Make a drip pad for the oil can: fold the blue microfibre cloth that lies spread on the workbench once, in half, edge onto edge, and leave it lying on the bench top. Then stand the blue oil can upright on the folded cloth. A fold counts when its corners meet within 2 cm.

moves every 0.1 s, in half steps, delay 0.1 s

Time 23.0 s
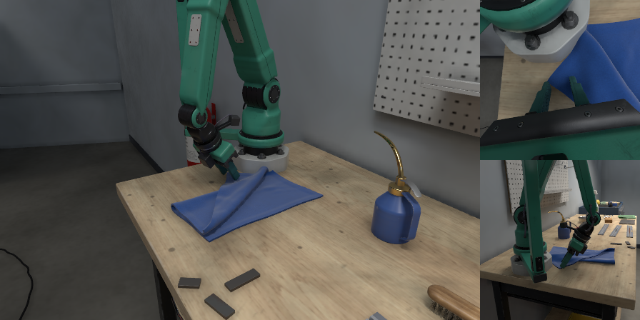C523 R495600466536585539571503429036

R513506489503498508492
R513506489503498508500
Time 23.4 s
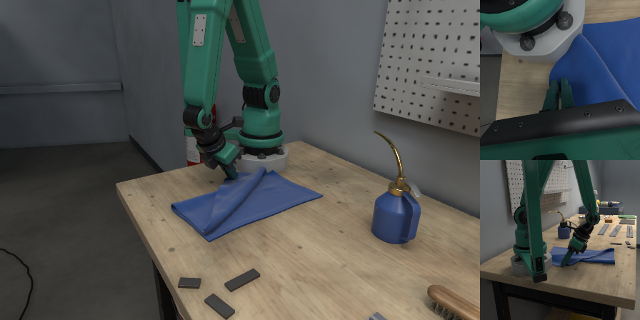C523 R496600464532585541571507430007

R504502496
R504492498500500502500
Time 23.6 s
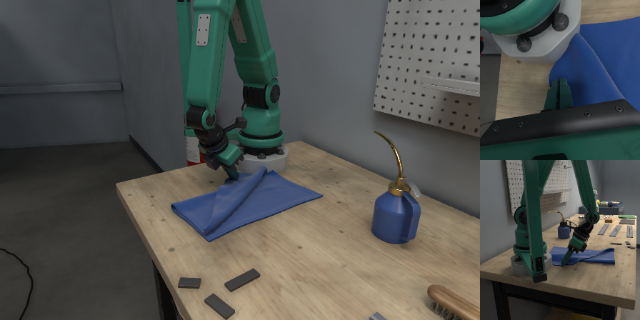C523 R497600463530585542572509431004

R504480496500500504500
R508464495
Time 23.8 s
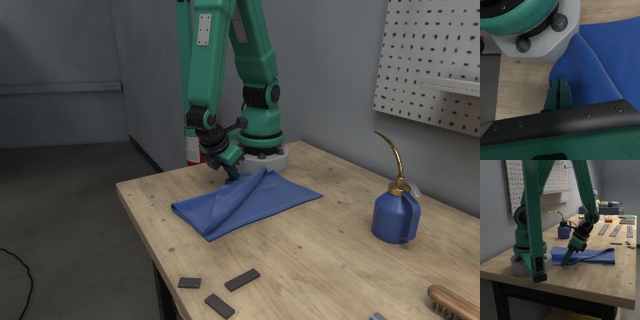C523 R497600463530586542572509431004

R508458497502500504500
R506466497
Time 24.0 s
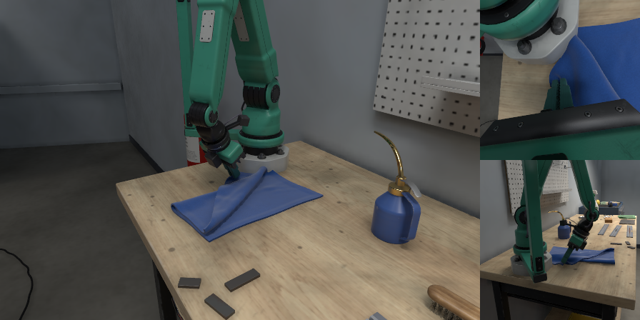C523 R498598463529586542571510431004

R504482500
hold
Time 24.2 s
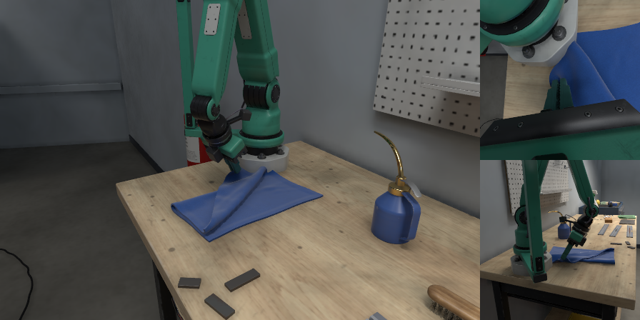C523 R498594463528586543571511431004

hold
hold
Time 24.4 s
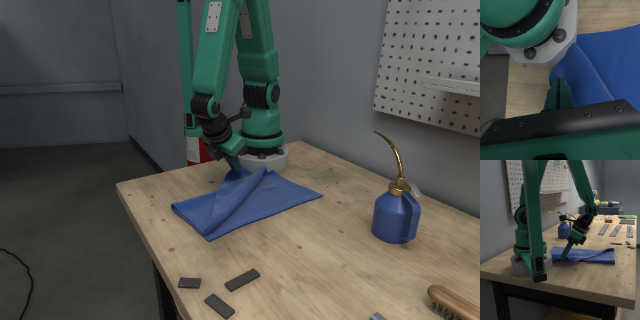C523 R498593463528586543571511431004

R511478493500492502500
R522458484499484506500
R539436472497476512500
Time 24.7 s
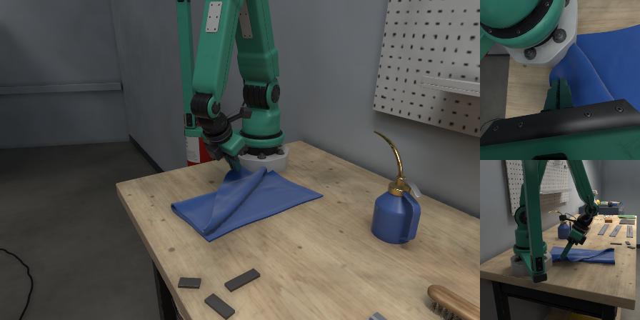C523 R499593462528586543572512431004

R553428466494472517500
R564434461492468519500
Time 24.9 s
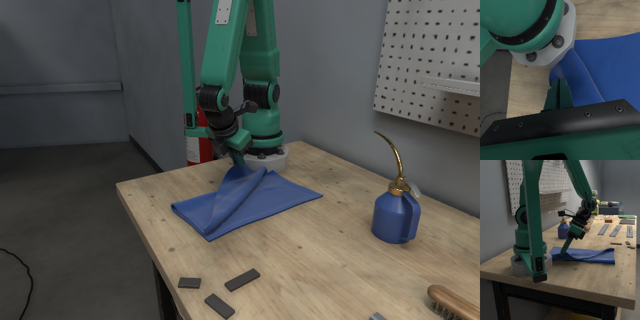C523 R502588460522587544576513436004

R572446460490468519500
R580464457488468517500
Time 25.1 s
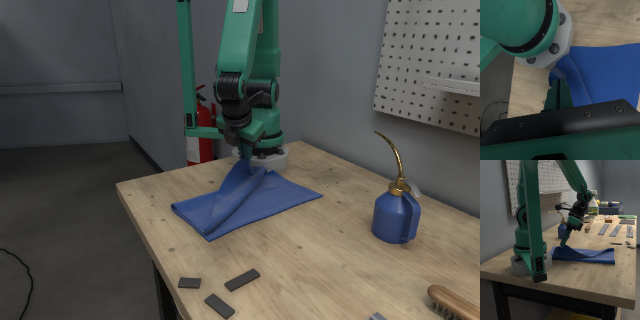C523 R507582457513589544580517443004

R584480455486468516500
R587500451485468512500
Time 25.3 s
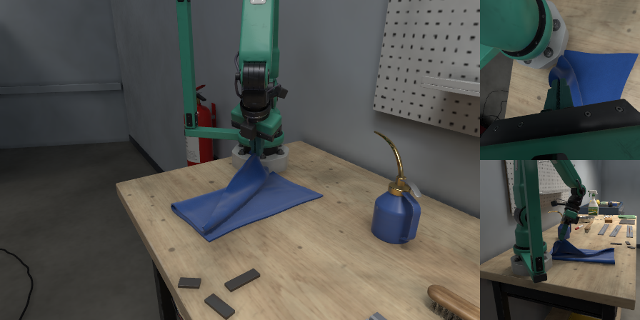C523 R514578453503591542584520450004

R591520448485468506500
R589544446484466502500
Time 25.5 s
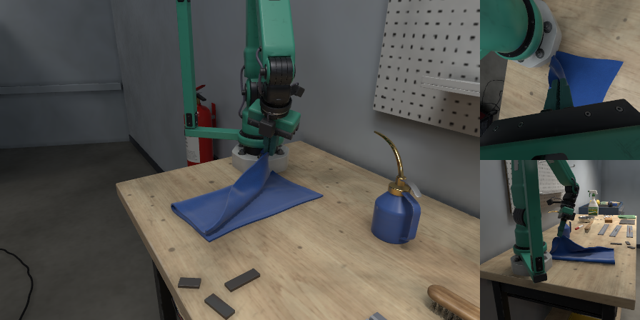C523 R522577450495592538588522457004

R583566447486466497500
R569578453489468495500
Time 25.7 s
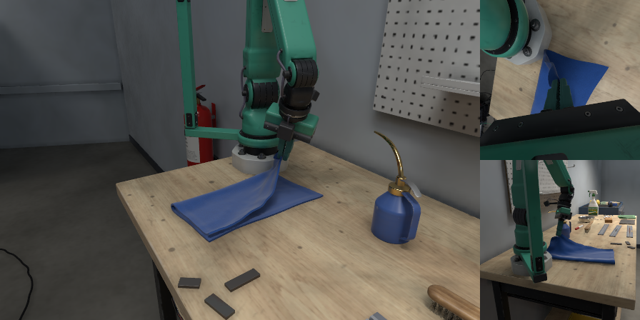C523 R529580445490594533591522465003

R554580462493472495500
R536566474495478494500
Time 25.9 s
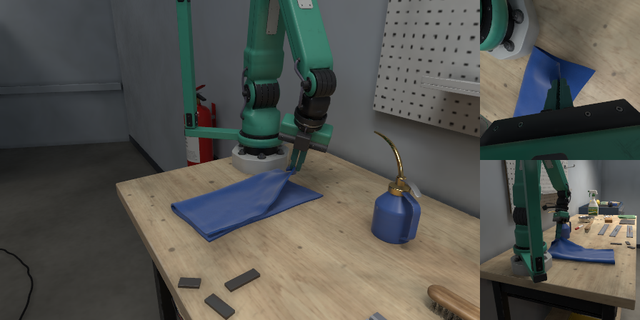C523 R536586441488595529594520473003

R519542486
hold
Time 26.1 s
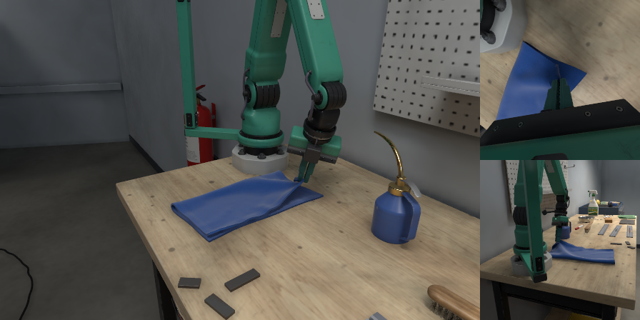C523 R540592439487595527596519480003

hold
hold
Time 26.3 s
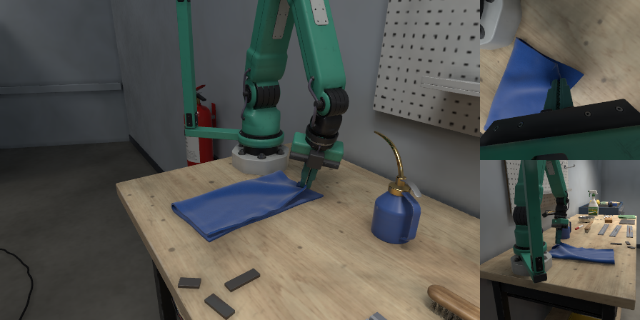C523 R541594438488596526597517482003

R511500491
R518502482
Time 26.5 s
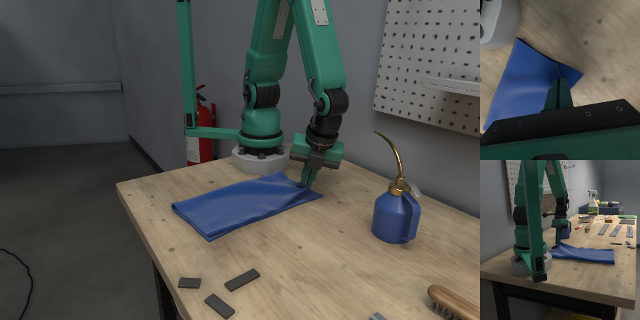C523 R541595438488596526597517482003

R518508482
R509512491500500500514
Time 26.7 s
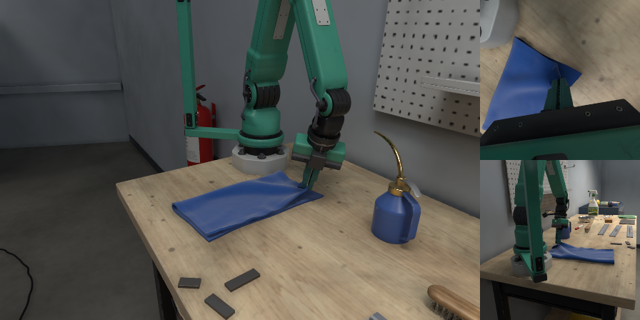C523 R542595437487596526597518482003

R502512498500500500507
R498508500500500500519
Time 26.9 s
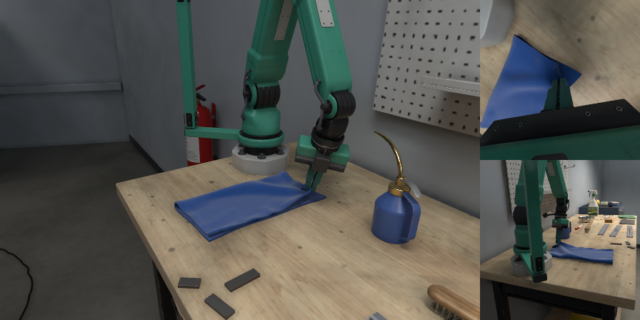C523 R543596436487596526597518482003

R498502500
R498494498500500500520
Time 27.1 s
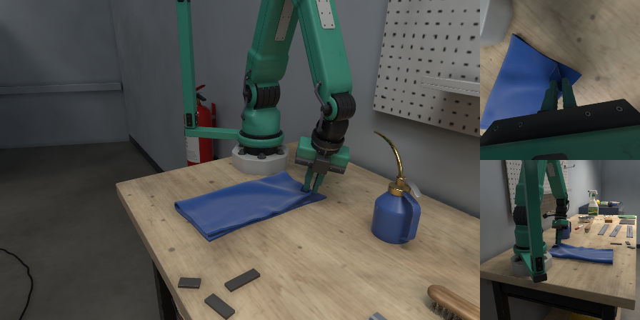C523 R543596436487596526597518482010

R500474500
R502450500500500500510
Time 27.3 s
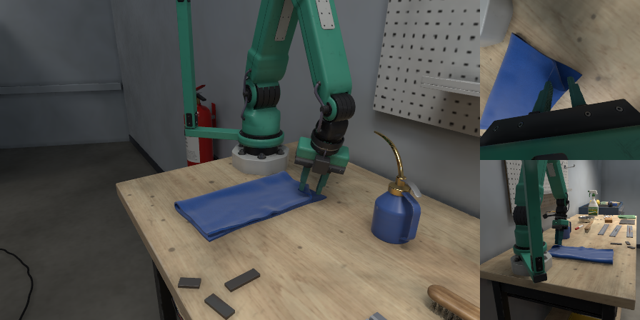C523 R543596436487596526597518482030

R508420495498498498500
R517394488496494496506
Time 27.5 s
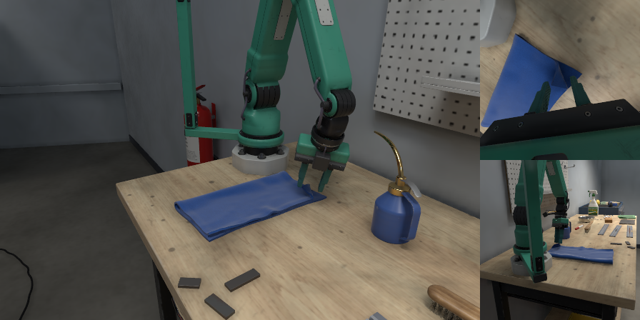C523 R543593436487596526597518482040

R530376477491490495500
R541366466487486491506
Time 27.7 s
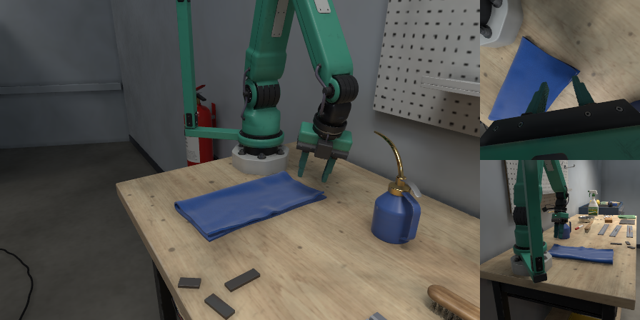C523 R544585435487596525597517483046

R550366455483484490500
R559370448483482488507
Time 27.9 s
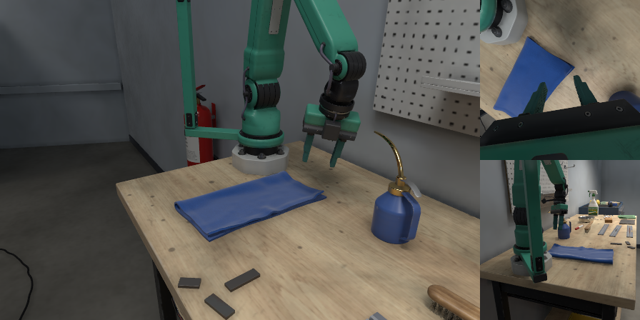C523 R547574432489597521598515486052

R574384436483480488500
R589402426483478488507
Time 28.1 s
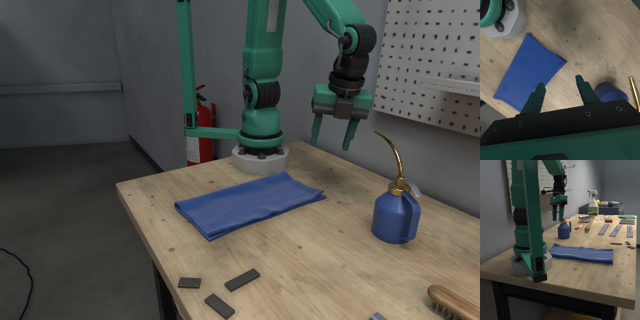C523 R552563428491598515599510490059

R602432415483476488500
R607460410485474488504
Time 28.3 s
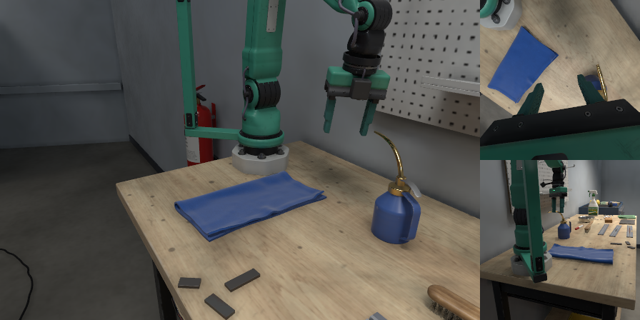C523 R558554423494599510600507496066

R598482415487478489500
R583492429489482491500
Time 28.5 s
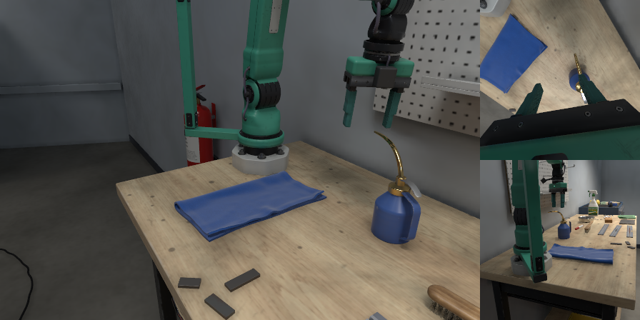C523 R567550415496600505600503503070

R554498454493488495500
hold
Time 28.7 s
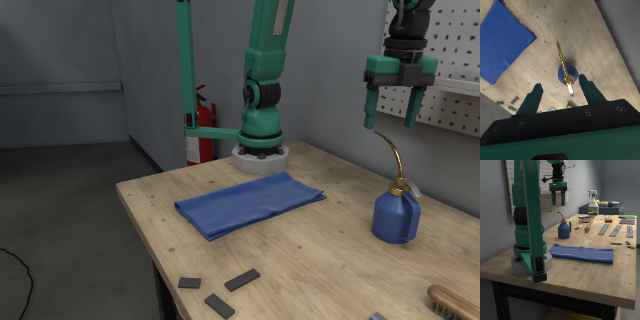C523 R575549409499600502600501508070

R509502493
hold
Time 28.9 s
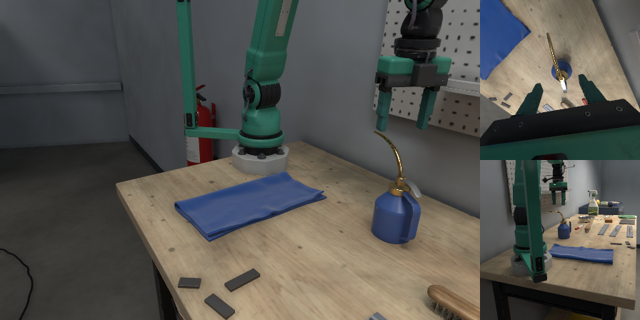C523 R578549406500600500599500511070

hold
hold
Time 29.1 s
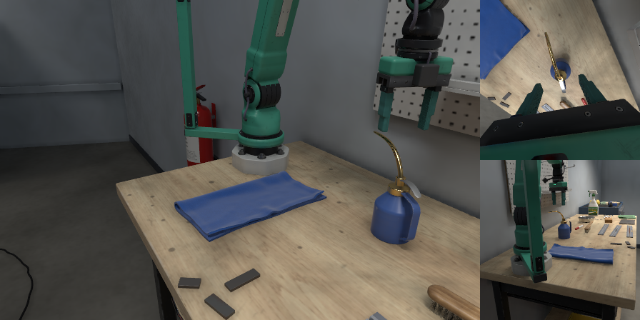C523 R578549406500600500599500511070

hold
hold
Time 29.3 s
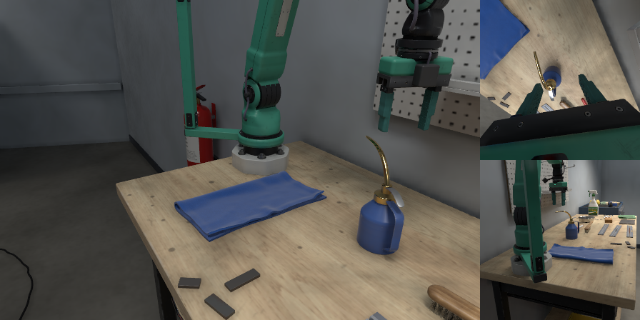C523 R578549406500600500599500511070

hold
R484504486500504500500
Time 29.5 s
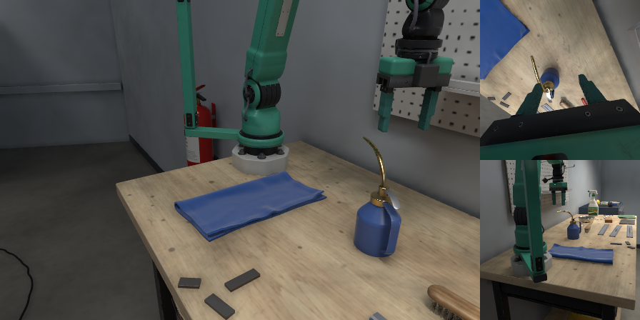C523 R578549406500600500599500511070

R467508471500510500500
R449516455500516500500
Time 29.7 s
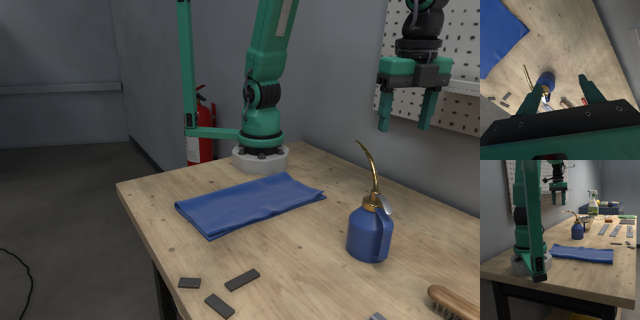C523 R578549406500600500599500511070

R442524448498518500500
R448542445498516500500
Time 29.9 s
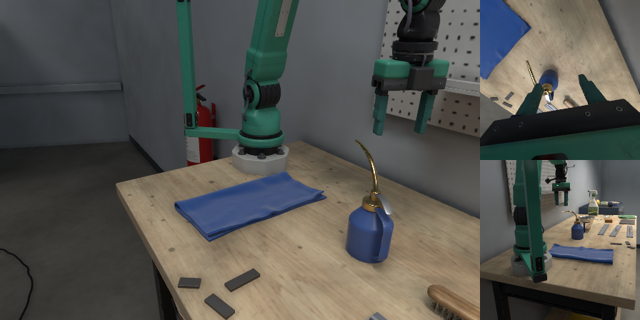C523 R574550402500600500600500507070

R461560450500512500503
R476576458
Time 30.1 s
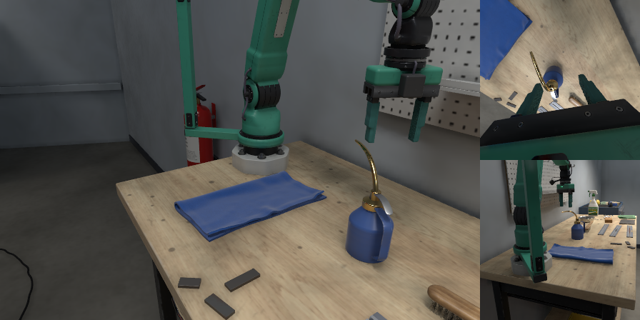C523 R569553398500600500600500502070

R487586467500502500493
R493588475
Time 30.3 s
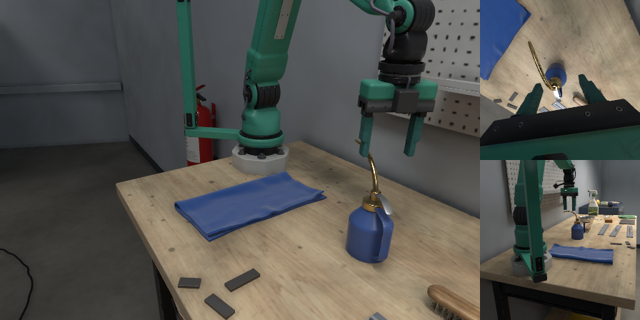C523 R566558394500600500600500499072

R498586482498500500488
R501574488
